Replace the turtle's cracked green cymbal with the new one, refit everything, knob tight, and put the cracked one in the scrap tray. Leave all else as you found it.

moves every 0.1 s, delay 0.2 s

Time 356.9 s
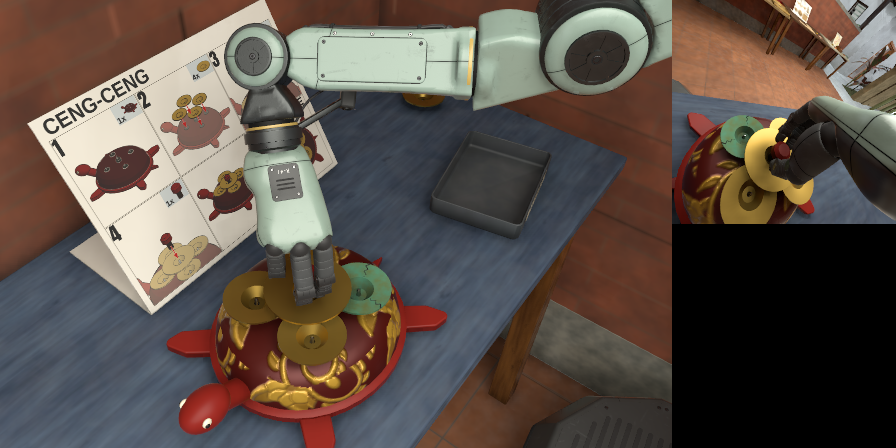C545 R489653381500600498524498403029t521531649i531579650m508578650r486552567e561581399

Rt499493499i499509500m500509499r500498507
Rt499496500i499506500m500506500r500497508
R500500500500504500500t499499501i500502501r500498508
R500500500500513500500m500500501r500499505
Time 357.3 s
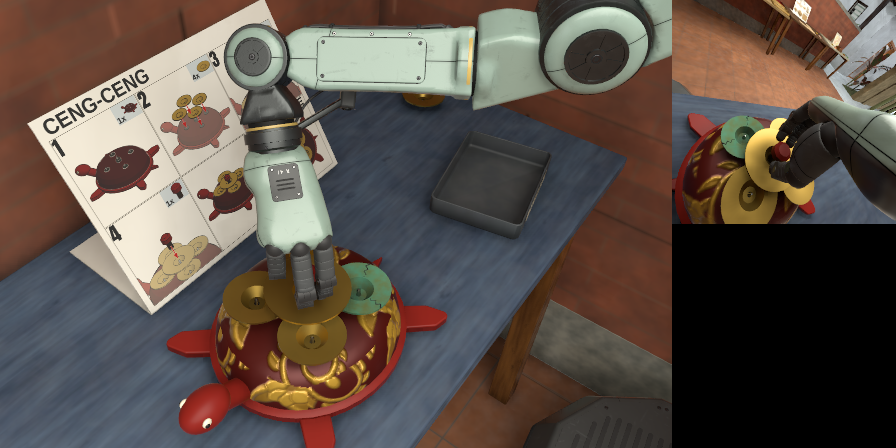C545 R489653381500600498523498403040t520526648i531585649m508585649r486550570e561581399

R501500501500519500500r500500504
R501500500500521500500
R501500500500522500500
R501501500500525500500
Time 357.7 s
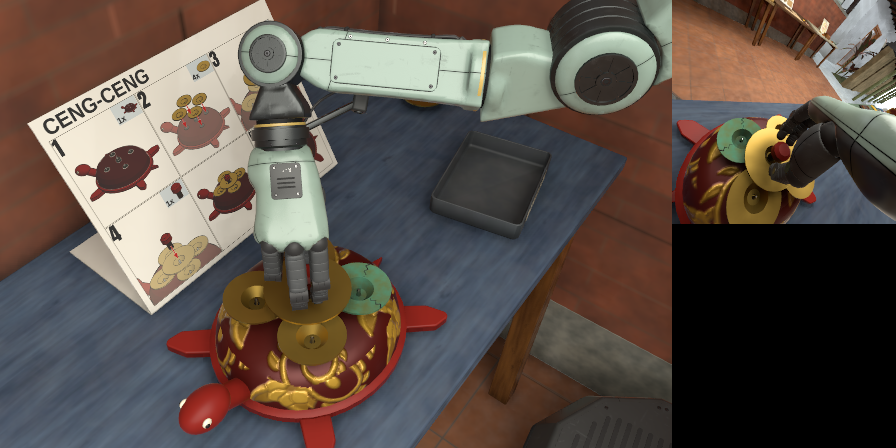C545 R489653381500600498507498400043t519525649i531587650m508587650r486548578e567589399

R500501500500530500500
R500501500500535500500
R501500500500536500500
R501500500500536501500
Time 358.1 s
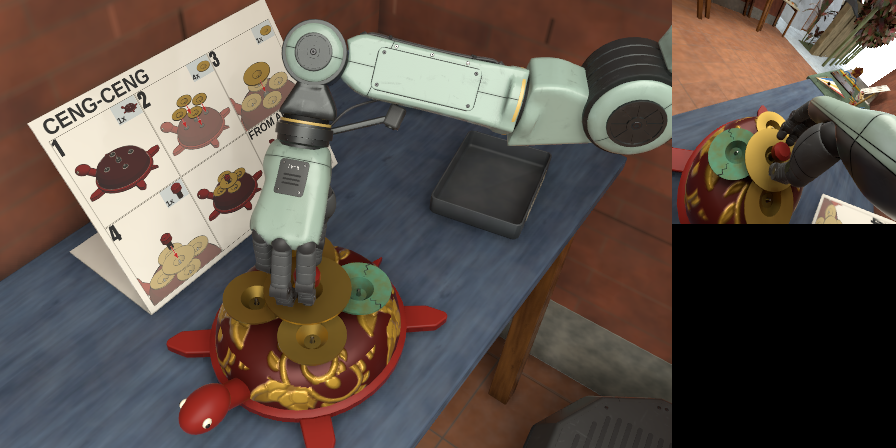C545 R489653382500600499468499405043t519525649i531587650m508587650r486549580e579601398

R500500500500536501500
R500501499500536500500
R500501499501534500500
R500501499501533500500
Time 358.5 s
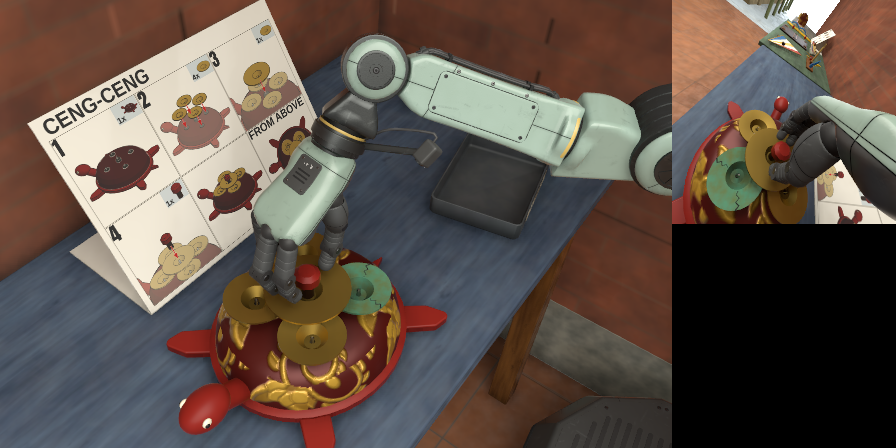C545 R489653382499600498423498436043t519525649i531587650m508587650r486549580e593612394

R500500500501533501500
R500500500501532501500
R499501499501532500500
R499502499501532500500
